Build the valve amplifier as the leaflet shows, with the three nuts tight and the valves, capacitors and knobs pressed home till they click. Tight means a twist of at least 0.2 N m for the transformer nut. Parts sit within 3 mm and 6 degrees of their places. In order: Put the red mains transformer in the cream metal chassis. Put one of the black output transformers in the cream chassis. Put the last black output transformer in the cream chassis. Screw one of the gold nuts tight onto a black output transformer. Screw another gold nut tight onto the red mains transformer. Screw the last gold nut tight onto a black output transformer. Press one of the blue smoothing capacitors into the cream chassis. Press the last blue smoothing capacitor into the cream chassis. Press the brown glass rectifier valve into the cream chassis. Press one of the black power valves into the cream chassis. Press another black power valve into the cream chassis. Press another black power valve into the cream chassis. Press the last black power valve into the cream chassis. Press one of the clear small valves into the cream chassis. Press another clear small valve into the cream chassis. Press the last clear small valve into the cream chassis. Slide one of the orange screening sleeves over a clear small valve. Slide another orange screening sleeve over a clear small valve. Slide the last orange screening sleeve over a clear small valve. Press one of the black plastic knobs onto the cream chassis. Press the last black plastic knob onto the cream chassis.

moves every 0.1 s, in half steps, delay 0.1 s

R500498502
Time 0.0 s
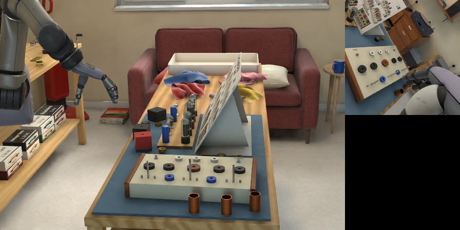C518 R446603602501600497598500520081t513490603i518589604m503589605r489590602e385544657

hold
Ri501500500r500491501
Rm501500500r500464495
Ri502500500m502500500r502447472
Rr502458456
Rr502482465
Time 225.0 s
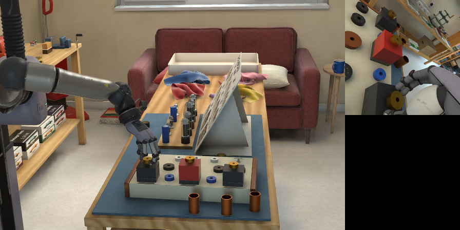C518 R478650608497600498576501435034t512515604i520562605m505562605r492534555e394582601

R498498501499380498500
R500498500499388498500
R500498500499390498500
R500498500499392498500
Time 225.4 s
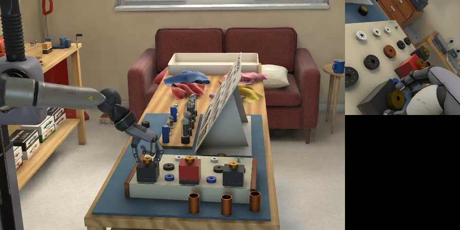C518 R478650609500600497600500501034t512515604i520562605m505562605r492534555e383591593

R500498500499388498500
R501498502500384500500
R501498504500376500500
R502496506502370499500e594516534
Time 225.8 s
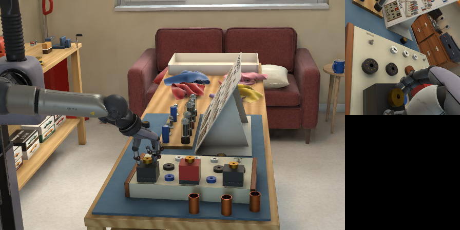C518 R478650609501600497578501562034t512515604i520562605m505562605r492534555e386596593

R500496506501366497500
R500498506501368497500
R500498506501398497500
R500498506502442499500
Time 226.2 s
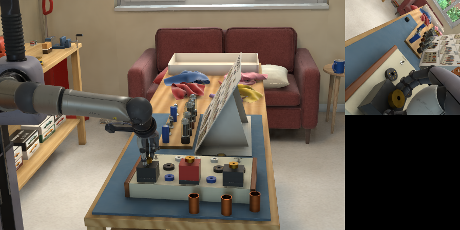C518 R478650610504600500512500599034t512515604i520562605m505562605r492534555e403598600

R499498503500478500500
hold
hold
Rt500501500m500499500
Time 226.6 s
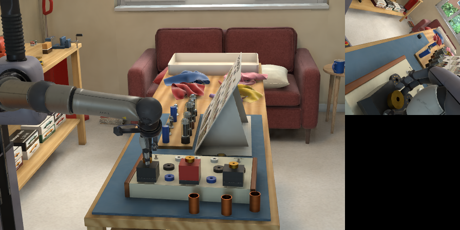C518 R478650610504600501495499600034t512515604i520562605m505562605r492534555e411600605

R497498503498502501500t500505500i500491500m500495500
hold
R496496501500510500500t500504500i500496500m500495500
R497496499500546500500t500504500i500497500m500495500
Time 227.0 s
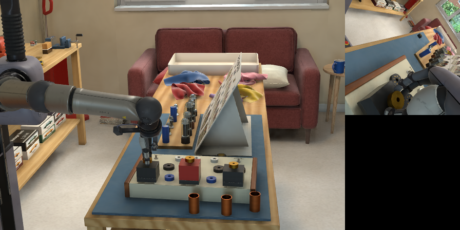C518 R478650610503600500496500600025t512520604i520556605m505558605r492534555e410599605

R497498499500588500500i500501500
R497498499500620500500t500504500m499500500e386490437
R497498499499632498500t501506499i499496499m500496498
R498498501501632497500t502518494i499489497m499489495r500500498
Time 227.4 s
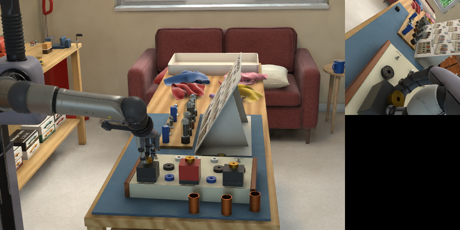C518 R478650609502600498545501589022t512523604i520557605m505558606r492534555e399597598

R501498502501628496500t503529487i498482494m499482492
R501498504501618496500t503530485i497481493m499481492r500500497e445446499
R502498506501610496500e479406526
R501498502501602497500t503528487i497483494m500483493r500500498e508370556
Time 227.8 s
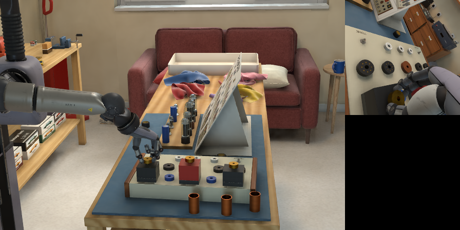C518 R478650609501600496594500535017t513525604i520555605m505556605r492534553e384594593

R500496500501598497500t502527488i498485495m500485494r500500498
R499496498502598499500t502525490i499487496m500487495r500500498
R499498498500602500500t501521492i499489497m500489496r500500498
R499498498500614500500t501518494i499490497m499490496r500501498
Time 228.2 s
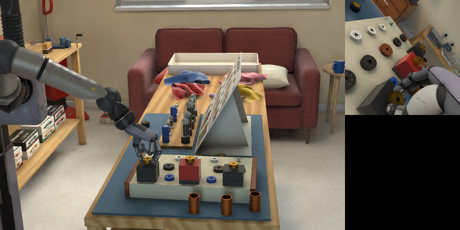C518 R478650609500600496597500477018t513525604i520554605m505556605r492534550e388571605

R499498498499626498500t500515495i498492498m499491497r500501498
R499498498499632498500t500512496i498493498m499492497r500501498e580480594
R497498499499634498500t500511497i498494499m500494498
R497498499499634498500t500512497r500501499e581522566
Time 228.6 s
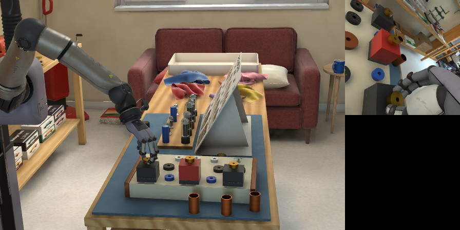C518 R478650608497600497557499418019t513523604i520554605m505555605r492535548e401561624

R496498501499636498500t500518495i499494498m500493498
R496498501500636500500t500517495m500495498e577554542
R496498501500634500500t500516495i499496498
R496498501502634499500t501515496
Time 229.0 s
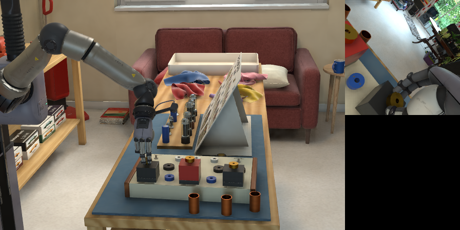C518 R477650609497600499481498402019t512522604i520553605m505554605r492536547e415566635

R497498503502614499500t502516496
R495498504503572501500t503519494i499495498m500493497
R495498504503532501500t503520493i499494498
Rt503520493i499493498m500491496
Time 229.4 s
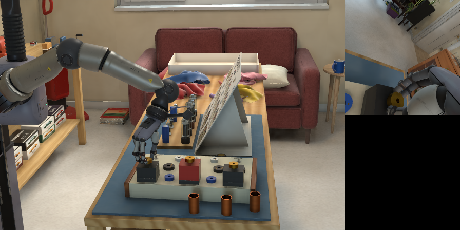C518 R477650609497600501429498430019t511523604i520554605m505555605r492536547e425578638

Rt503521493i499492498m500490496
Rt503522492
Rt501512497i499495499m500494498
R496498501502498499500t500501500i499500500m500499500
R496498501502478499500t500499500i500502500m500501500e489486491
R498498501502436499500t500498500i500503500m500503500
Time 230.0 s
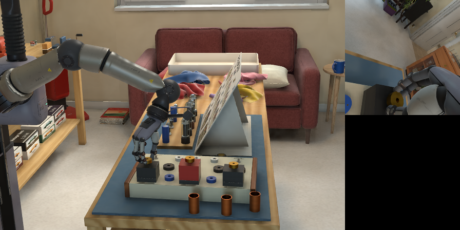C518 R477650609497600501428498431020t512522604i520554605m506555606r492536547e425578638

R499498503500398500500t500497500i500504500m500504500e449434485
R497498503500376500500t499495500i500506500m500507500r500499502
R497498503500368500500t499496500r500499504
R497498503501366502500m499503500r500499504e423444458
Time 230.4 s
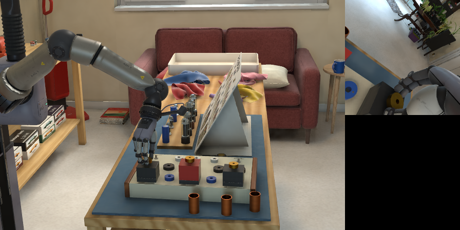C518 R477650608497600500469499405029t512518605i520559605m506560606r492535548e418569636

R499498504501366502500t500499500i500502500r500499505
R499500504500368500500t501500500r500499504e418476430
R499500504500368500500r500500503
R497500505502370499500r500500502
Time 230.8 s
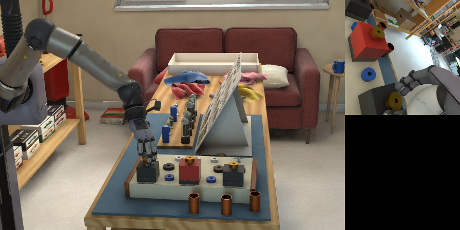C518 R477650608497600497547499412034t512516605i520562605m505563606r492534553e405561628

R497498505500376500500e422536399
R499498503500388500500e425566388
R501498502499398498500
R501498502500402500500
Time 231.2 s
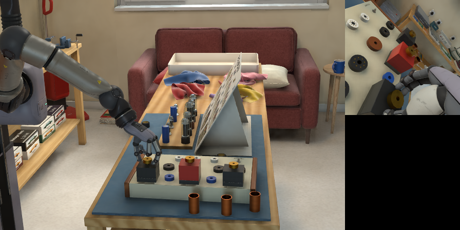C518 R478650609499600496594500467035t513516605i520563605m505563606r492534555e392566611

R500498500500402500500
R500498500500400500500
R497498499499394498500
R497498499499386498500
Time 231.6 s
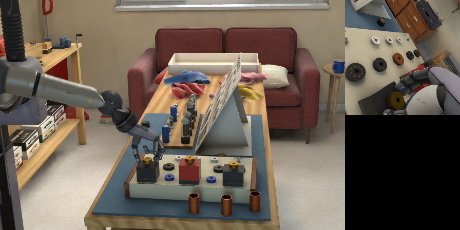C518 R479650609501600497597500524035t513516605i520563605m505563606r492534555e384585596

R498498501499378498500
R501498502500372500500
R501498504502368499500
R502498506502366499500
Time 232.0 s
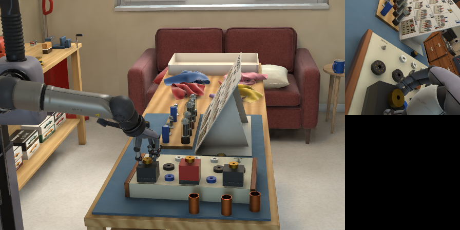C518 R478650609502600497559501581035t513516605i520563605m505563606r492534555e393594596

R500498506502394499500
R498498507502436499500
R497498503
hold
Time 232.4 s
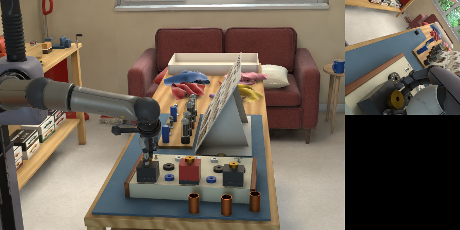C518 R479650610503600501498499600035t513516605i520563605m505563606r492534555e410598605

hold
Rt500501500m500498500
R499498503498502501500t500506500i500495500m500494500
hold
